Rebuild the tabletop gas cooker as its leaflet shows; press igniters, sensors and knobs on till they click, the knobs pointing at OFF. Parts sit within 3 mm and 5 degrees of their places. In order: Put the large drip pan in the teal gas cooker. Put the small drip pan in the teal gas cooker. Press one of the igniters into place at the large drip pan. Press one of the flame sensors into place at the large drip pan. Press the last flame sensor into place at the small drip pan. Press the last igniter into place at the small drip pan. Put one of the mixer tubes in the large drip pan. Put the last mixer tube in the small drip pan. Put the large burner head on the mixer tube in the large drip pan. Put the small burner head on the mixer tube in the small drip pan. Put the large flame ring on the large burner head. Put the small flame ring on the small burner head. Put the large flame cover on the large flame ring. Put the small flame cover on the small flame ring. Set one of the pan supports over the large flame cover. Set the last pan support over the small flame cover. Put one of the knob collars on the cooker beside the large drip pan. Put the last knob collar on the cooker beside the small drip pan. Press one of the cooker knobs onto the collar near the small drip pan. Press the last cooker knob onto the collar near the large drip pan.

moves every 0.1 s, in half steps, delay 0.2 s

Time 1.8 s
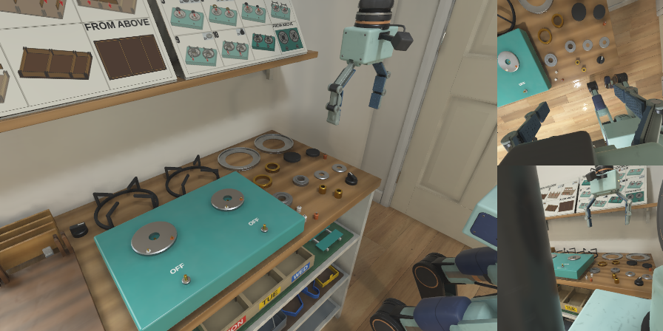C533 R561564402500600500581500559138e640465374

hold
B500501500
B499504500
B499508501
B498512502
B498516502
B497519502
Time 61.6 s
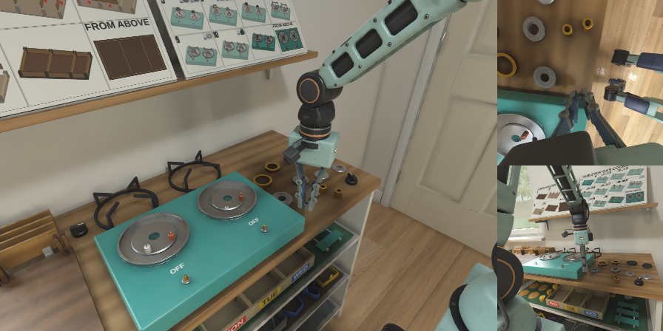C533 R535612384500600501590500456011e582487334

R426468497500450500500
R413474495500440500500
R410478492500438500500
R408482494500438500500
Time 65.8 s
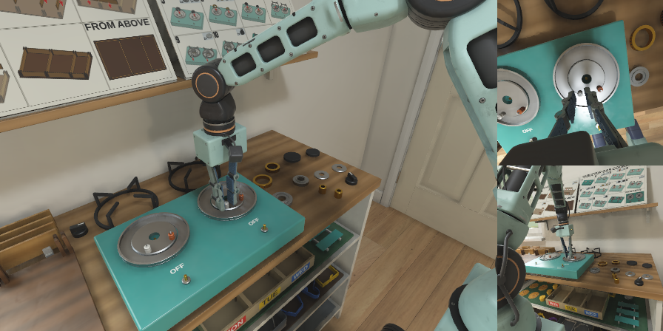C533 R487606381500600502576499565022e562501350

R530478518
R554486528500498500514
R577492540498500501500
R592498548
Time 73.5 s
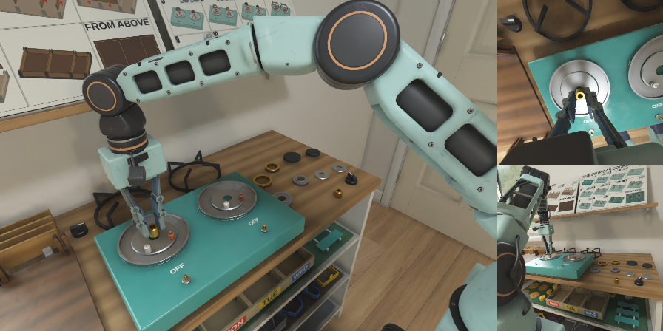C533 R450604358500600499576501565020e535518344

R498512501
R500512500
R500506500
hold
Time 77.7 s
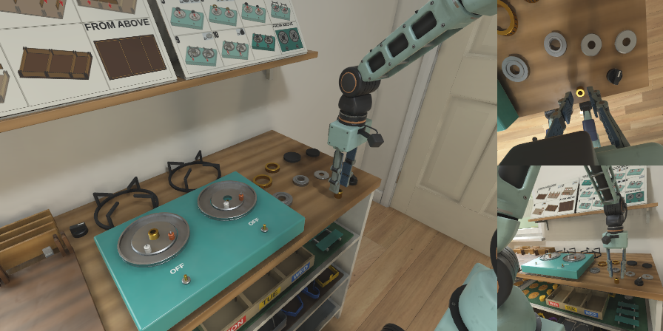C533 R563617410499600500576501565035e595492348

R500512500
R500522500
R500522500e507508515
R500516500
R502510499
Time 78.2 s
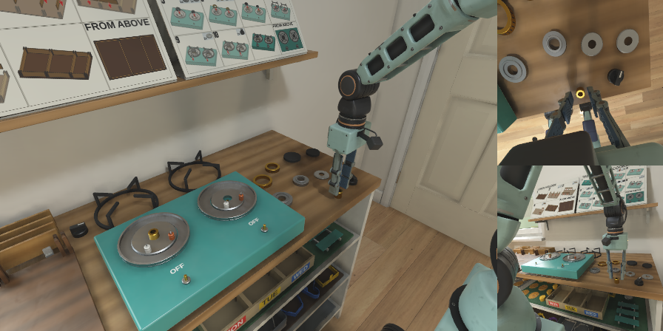C533 R563620410499600500576501565035e595493351

R500504500500500500464
hold
R500502500
hold
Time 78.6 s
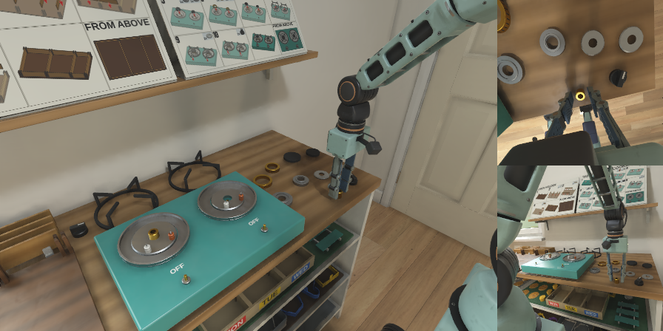C533 R563621410499600500576500565035e596494351

hold
hold
hold
R501482498
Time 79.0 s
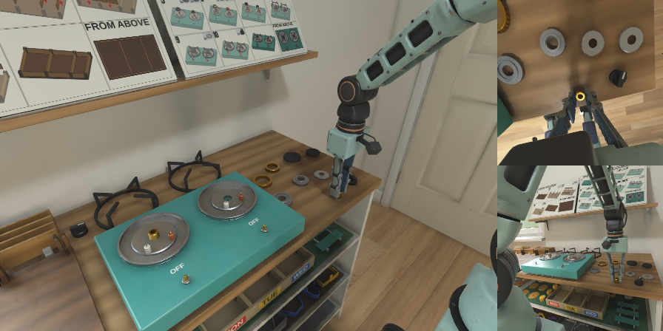C533 R563621410499600500576500565020e596494351

R499462496
R486446496
R476446497
R480466496
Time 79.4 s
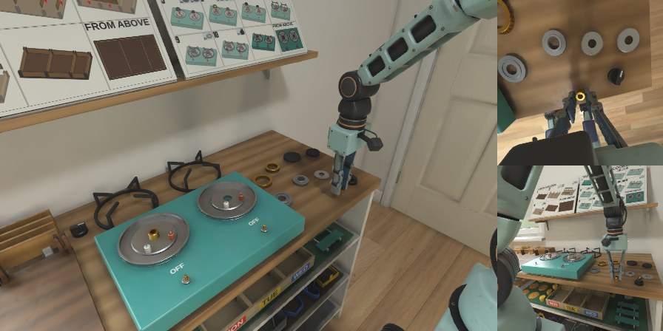C533 R563617409499600500576500565020e596492349

hold
hold
hold
R487494498
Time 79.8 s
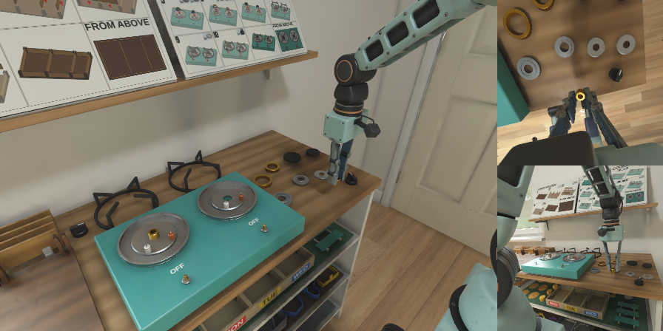C533 R559610409499600500576500565020e595491345

R469488493
R441484484
R418482479
R405478476
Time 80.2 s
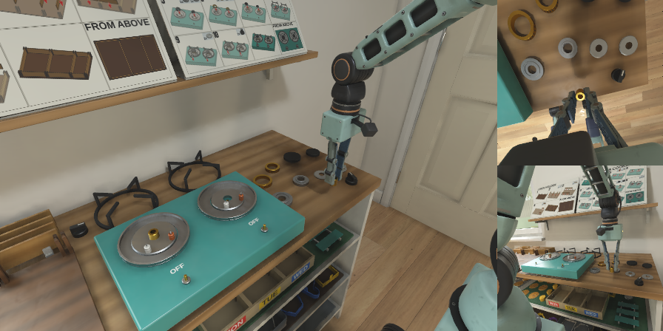C533 R555608407499600500576500565020e593490344

R396474475
R396474475
R401476475
R398476474
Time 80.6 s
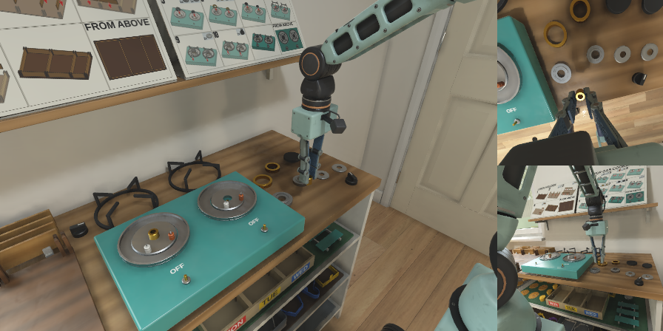C533 R536604403500600500576500565020e587491345

R398478472
R396484473e454522522
R396492475e451528525
R403500475
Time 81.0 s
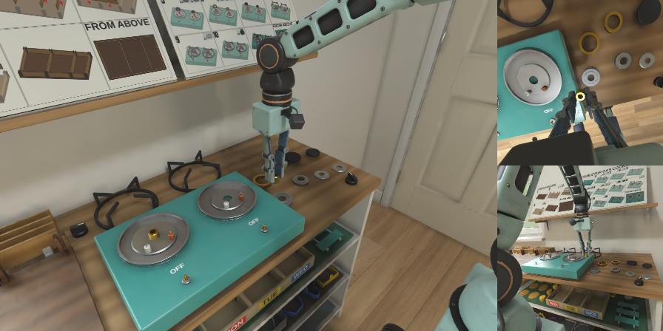C533 R514598397500600500576500565020e578494347

R413506474
R434514482
R457524490
R480528496
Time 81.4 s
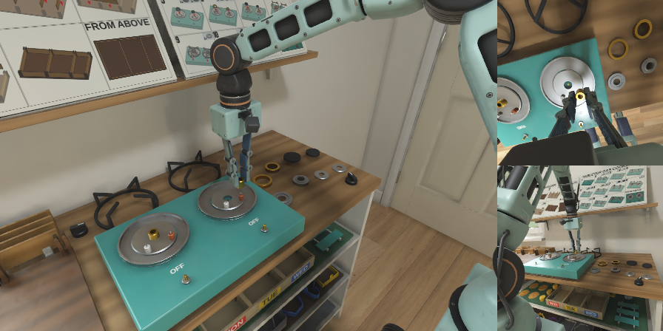C533 R493598391500600500576500565020e566501352

R496524499
R502514499
R501504502500500500500
R500500500
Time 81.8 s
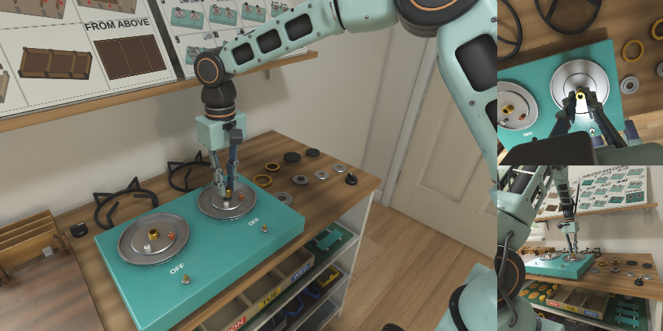C533 R487604390500600500576500565020e561504354

hold
hold
R501504502
R499510502
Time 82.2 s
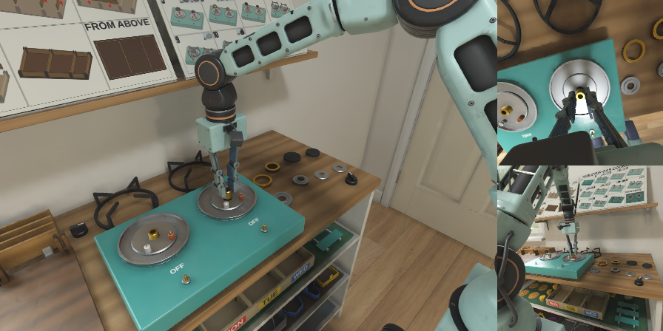C533 R487604390500600500576500565020e561504354

R499512502
R500512500
R502512499
R500512500
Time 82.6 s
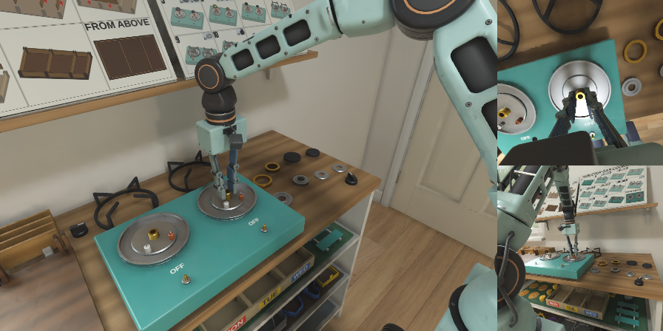C533 R487606390500600500576500565020e561505355

hold
hold
hold
R499504498500500500515
R499504498500500500512
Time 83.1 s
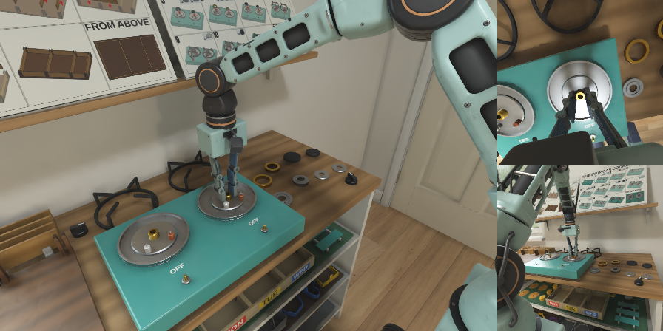C533 R487608390499600500576500565020e560505355

R500502500
hold
hold
hold
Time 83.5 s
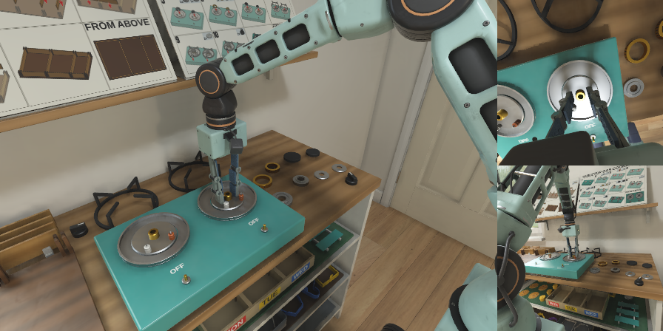C533 R487608390500600500576500565032e560505355

R500476500
R502454501500498500500
R512452505500490500500
R524464512500480500500
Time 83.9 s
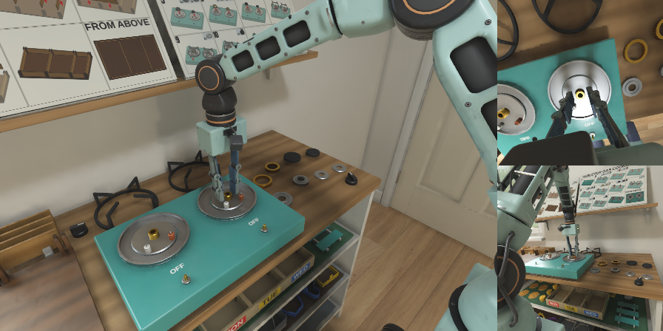C533 R487603390499600500576500565032e561504354

R544478522500462500500
R563490529500446500540
R577504535499436498540e557488514
R584512535499430498539
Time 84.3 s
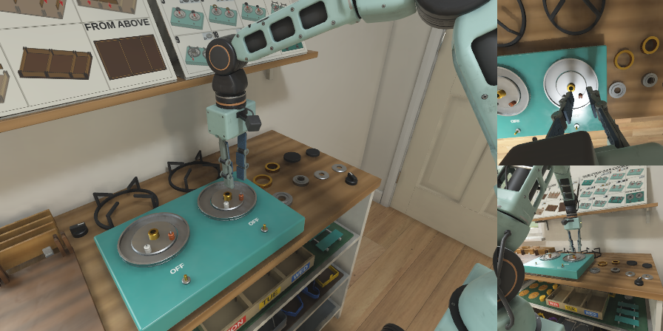C533 R494598394499600500560500580033e566501353

R582522536500430500500
R577530535500434500500
R569540529499442498500
R555548523499454498500
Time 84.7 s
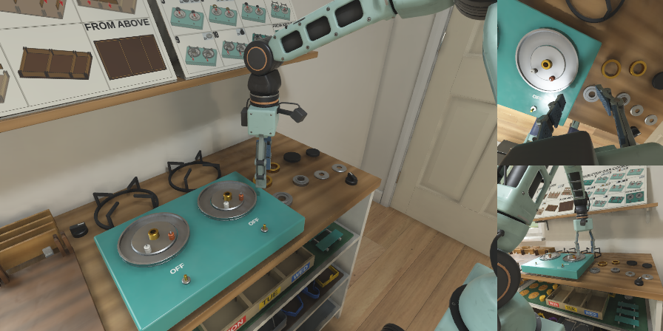C533 R512601402499600500512500599074e579499356

R533556513500472500500
R516560506500488500500
R506550500
R502534499
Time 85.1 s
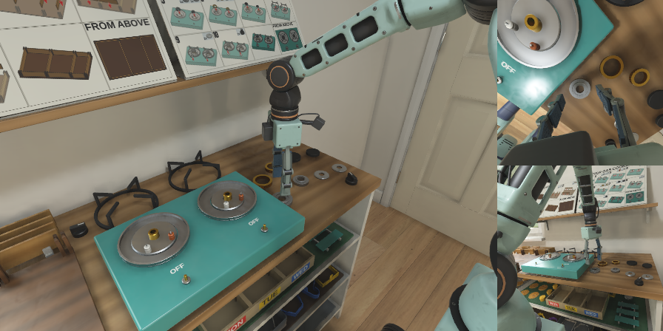C533 R522612406499600500483500599074e585500360

R499514498
hold
R500500500
hold
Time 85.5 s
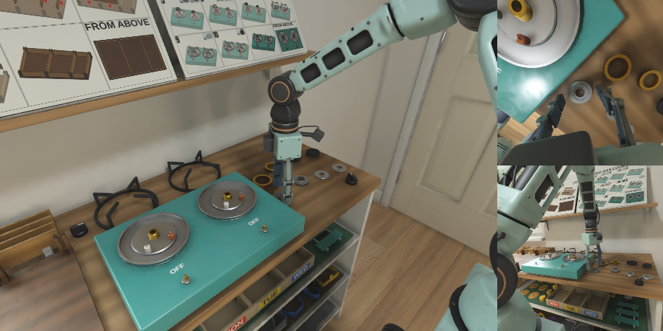C533 R522619406500600499482500598074e584503363

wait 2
R502510499500498500500
R502520499
R502522499
R501516502
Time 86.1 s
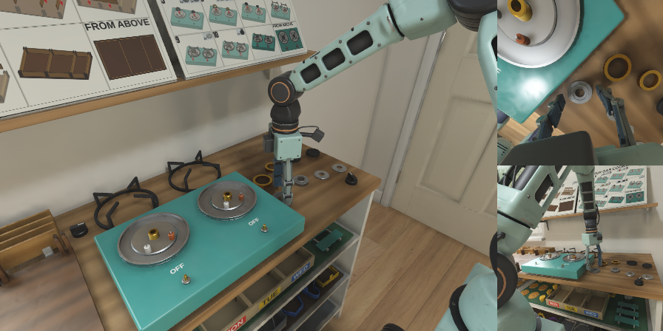C533 R523620406500600500482500598074e584503363

R501508502
R500502500500500500460
R500502500500500500460
R500502500500500500460
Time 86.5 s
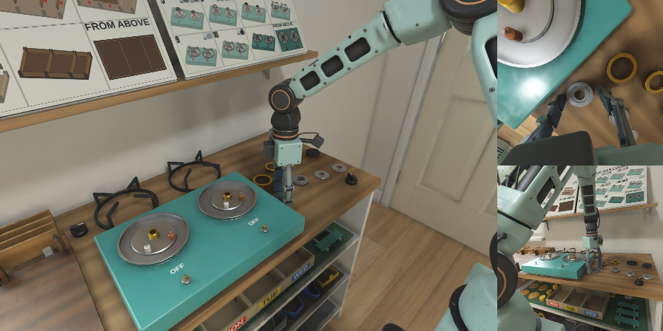C533 R523623406500600500482500598074e584504365

R500502500500500500460
R500500500500500500490
R500500500500500500490
R500500500500500500490
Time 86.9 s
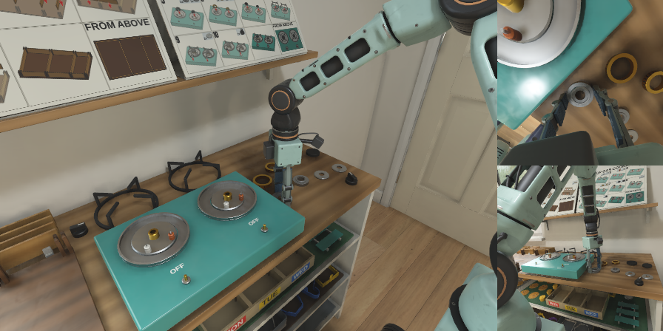C533 R523623406500600500482500598059e584504365

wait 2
R500482500
R500462500e513488488
R503446497
R505446494
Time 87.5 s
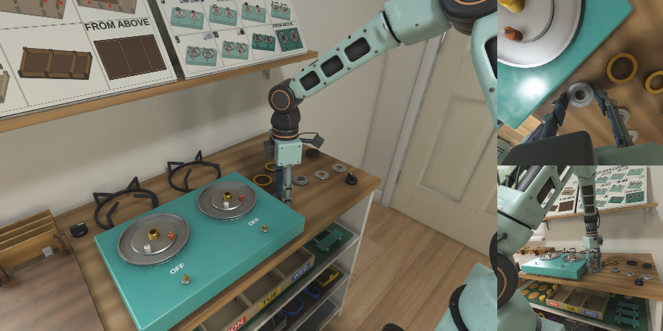C533 R523622406500600500482500598058e584504364

R503466495
R501490498
hold
hold
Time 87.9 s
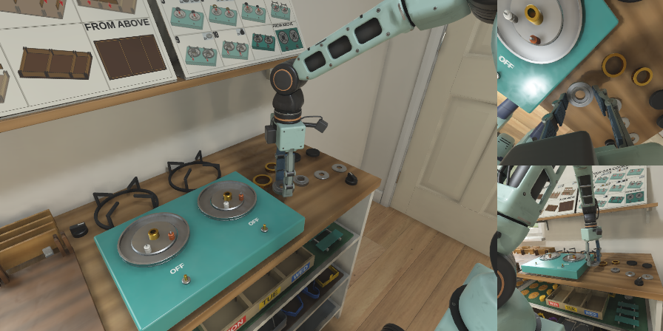C533 R524612405500600500482500598058e587500360

R490482495500506500500
R475466487500512500500
R451456469500518500500
R433456457500526500500
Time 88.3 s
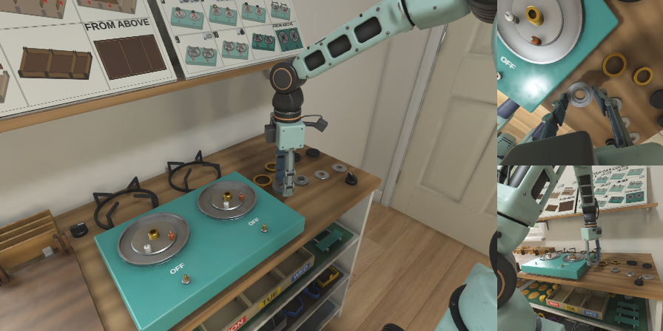C533 R522609404500600500485500599058e586499358

R421460451499532498500
R414464449500534500500
R413472447500534500500
R414480444500536500500
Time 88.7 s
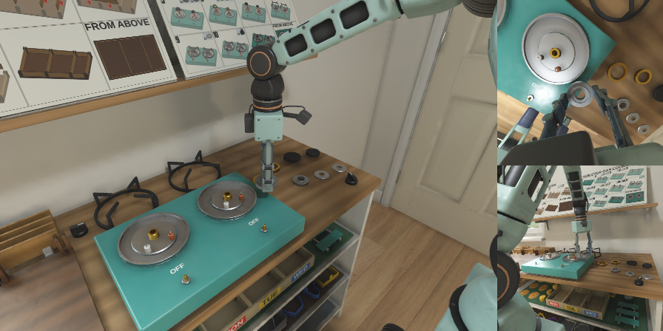C533 R507600395500600500506500600059e576498354

R412488445501536502500e446516495
R412496445501534502500
R413500447501534502500
R412504445500534500500
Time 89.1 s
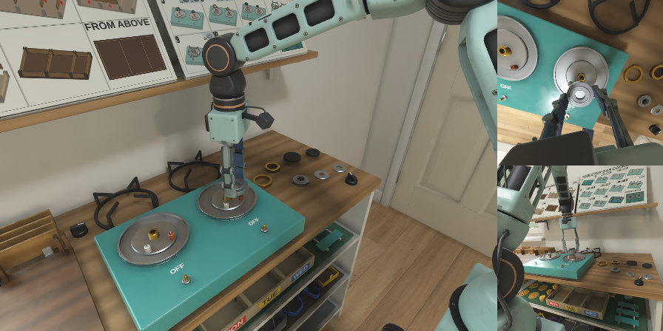C533 R490596384500600500529500596059e567500352

R412506443500536500500
R414510444501536502500
R414510444501534502500
R417512446501532502500
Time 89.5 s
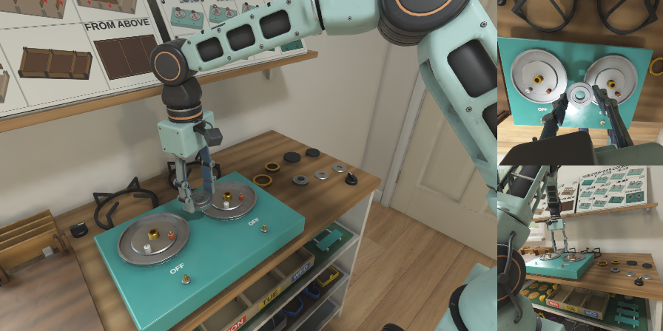C533 R471597372501600500554500584059e552506350

R428514455501528502500
R447514468501522502500
R470514484501512502500
R490514495
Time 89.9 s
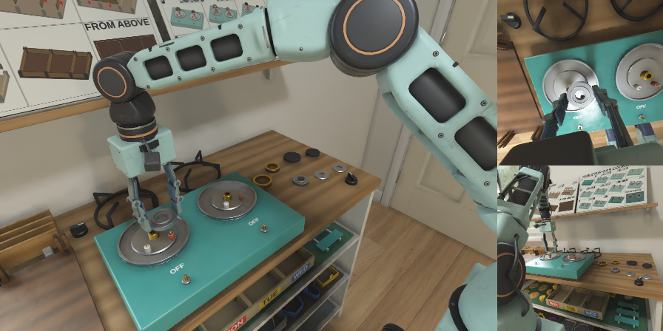C533 R453600360501600500572499569059e538515344

R500508500
hold
hold
hold
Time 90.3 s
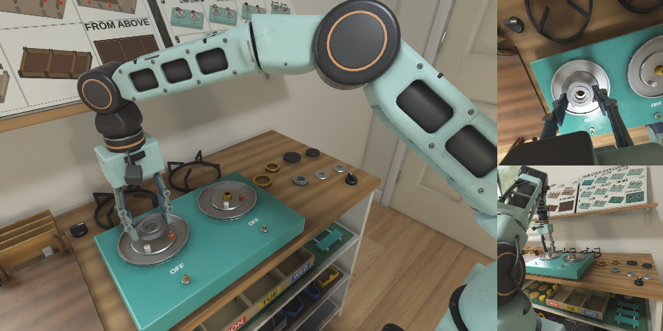C533 R449603358500600500576500565058e534518343

hold
R500504500
R500510500
R502516499
R502518501
R501518502
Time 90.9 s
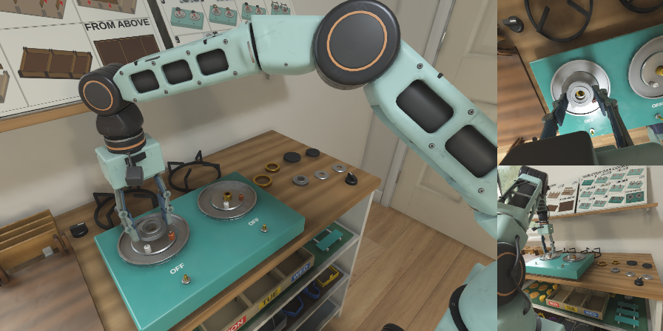C533 R449604358500600500576500565058e534518343

R500518500e501506510
R500512500
R500504500
hold
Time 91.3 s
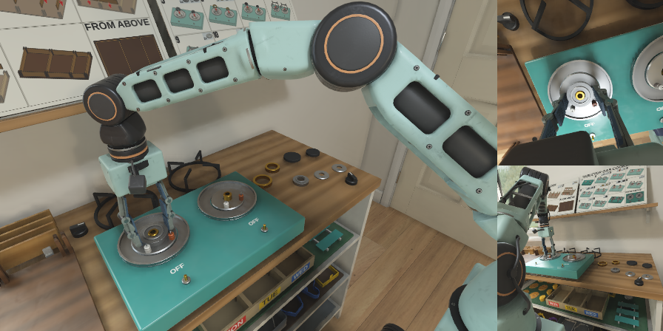C533 R450608358500600500576500565059e534519345

hold
R500504500500502500514
R500504500500502500511
R500504500500500500500
hold
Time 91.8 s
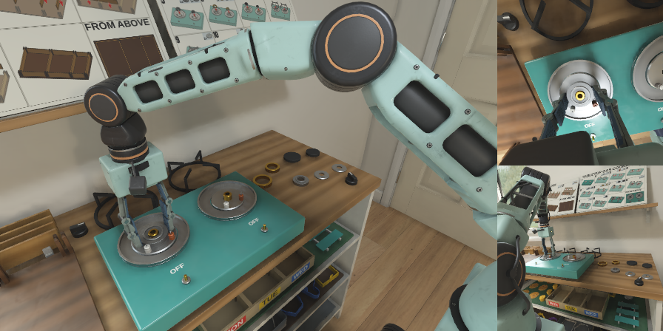C533 R450608358500600500576500564059e534519345

hold
hold
hold
hold
hold
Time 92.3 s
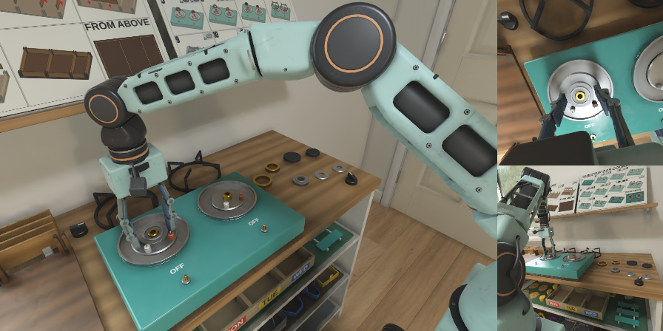C533 R450608358500600500576500565070e534519345

hold
R503478503
R509456508
R527448521
R548458534500500500493
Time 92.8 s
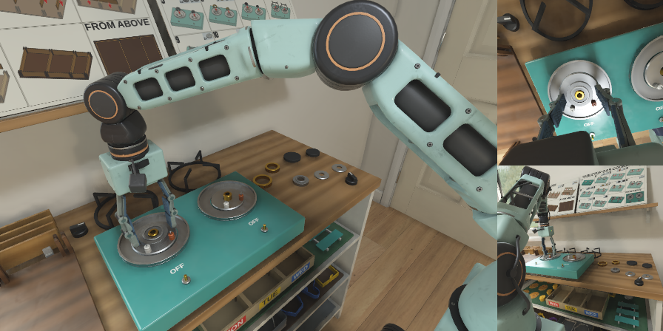C533 R450605358500600500576500565070e535518345

R568468553
R580480566
R586494570
R587500568
